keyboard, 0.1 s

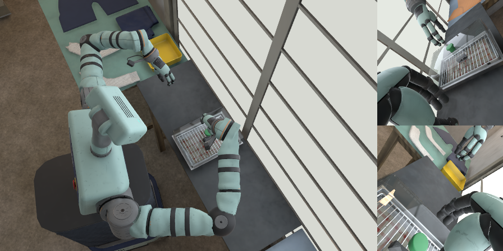R 71 1155 539, 1 100 4, -46 -3 89, 64, tips 13 1 105, 18 77 106, 3 78 106. L -100 1139 752, 12 99 -8, -82 15 56, 22, tips 13 -22 104, 18 -56 105, 3 -57 105. Base. Camera 1308, 0 90 43, 100 1 0

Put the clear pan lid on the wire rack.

R> d1 r3 s6
